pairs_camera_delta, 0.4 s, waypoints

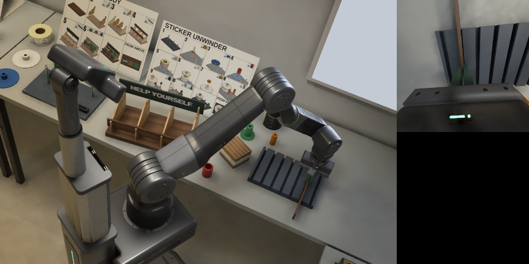R 407 175 1838, -11 65 76, -90 -39 20, 5. Base. Camera 1507, 11 -64 -76

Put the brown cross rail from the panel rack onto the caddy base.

position x=-14 y=-60 z=-61 rotation rx=+0.0 ry=+2.1 rz=+2.0 grip=-5
